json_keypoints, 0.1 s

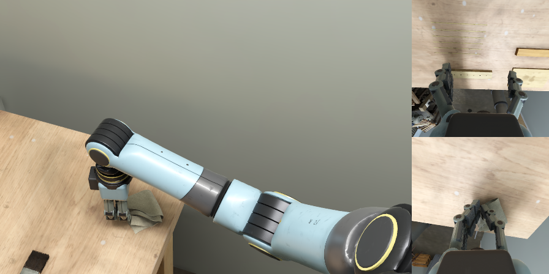R 480 -458 908, 0 1 -100, 26 -97 -1, 2. L 614 241 1053, 0 0 -100, 0 -100 0, 104. Camera 171 81 1909, 16 -61 -78, -95 -30 4
{"right": {"points": [480.4, -458.8, 1028.2, 477.6, -447.0, 908.3, 483.3, -468.4, 908.1]}, "left": {"points": [614.5, 241.2, 1172.7, 614.4, 179.2, 1052.6, 614.4, 303.2, 1052.7]}}

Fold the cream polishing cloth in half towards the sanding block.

{"right": {"points": [477.8, -458.2, 1029.7, 476.1, -447.3, 909.8, 481.6, -466.6, 909.6]}, "left": {"points": [614.5, 241.1, 1172.7, 614.4, 179.1, 1052.7, 614.4, 303.1, 1052.7]}}
